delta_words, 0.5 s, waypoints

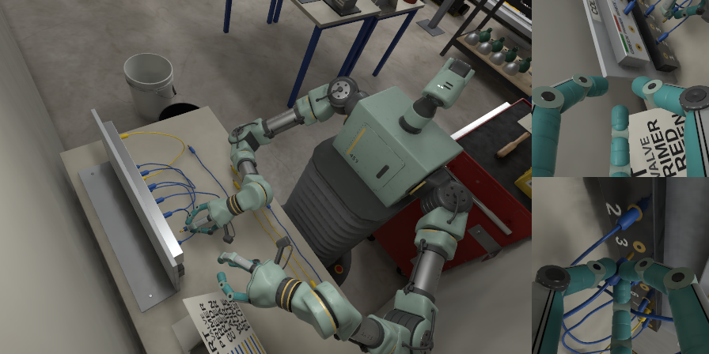R -49 916 386, -76 61 -22, -64 -68 34, 8, tips 0 -13 145, 7 3 143, -12 9 146. L 53 687 201, -71 55 44, 70 47 55, 26, tips 0 21 146, 19 -10 146, -18 -11 147. Base. Camera 1018, 17 83 54, 98 -20 0

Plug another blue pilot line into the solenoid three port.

R left 37 down 15 away 8 tipaway 0 close 8t500501500i502502502m504496498 L away 1 tipnear 1 ccw 1 open 1t500500500i500500500m499500500 B500500500
